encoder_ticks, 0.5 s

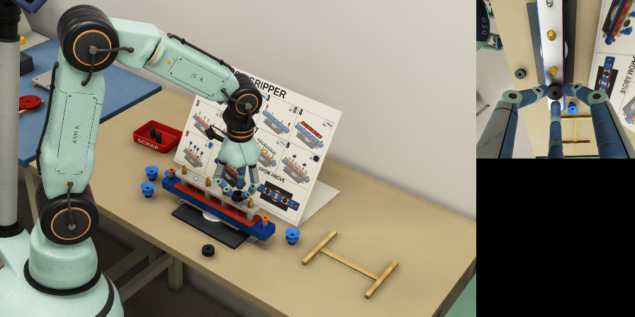R joints 16 -3 118 4 55 -1, 337 -96 980, 0 1 -100, 95 -30 -1, 25, tips 0 -20 147, 18 10 147, -18 10 147. Torso joints 191. Base. Camera -428 -1112 1966, 49 65 -58, 81 -59 2
2234,2016,3395,2094,2670,2034,25,0,-20,147,18,10,147,-18,10,147,191,0,0,2048

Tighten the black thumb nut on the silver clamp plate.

2233,2017,3394,2093,2672,1312,17,0,-18,146,16,9,146,-16,10,147,191,0,0,2048
